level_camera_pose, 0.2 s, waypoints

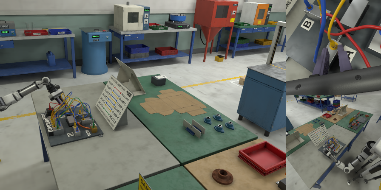R -562 907 1681, 60 76 -24, -37 0 -93, 20. Base. Camera 1003, 2 43 90, 100 -5 0
R360727670560576476463500407020 B500500500

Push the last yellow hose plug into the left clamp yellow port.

R354719673560576476463500407020
